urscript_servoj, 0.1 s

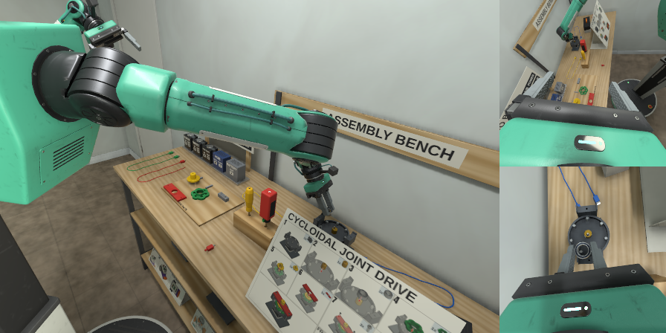R joints 39 75 -70 74 -124 78 132, 401 -769 139, -31 -48 -82, -84 55 0, 31. L joints 68 24 -39 101 -70 88 -60, 525 5 602, -25 -78 -57, -77 52 -37, 110. Torso joints 892. Base. Camera -357 -576 721, 86 12 -50, 16 -99 4
servoj([0.6749, 1.3110, -1.2271, 1.2849, -2.1632, 1.3674, 2.3090]) # right
rq_move(184) # right
servoj([1.1849, 0.4243, -0.6850, 1.7614, -1.2252, 1.5369, -1.0428]) # left
rq_move(0) # left
set_torso([0.892])
set_base([0.000, 0.000, 0.0000])

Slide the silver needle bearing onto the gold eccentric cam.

servoj([0.6309, 1.3470, -1.2250, 1.2483, -2.1039, 1.3334, 2.3287]) # right
rq_move(209) # right
servoj([1.1847, 0.4245, -0.6848, 1.7601, -1.2249, 1.5376, -1.0440]) # left
set_base([0.000, 0.000, 0.0003])
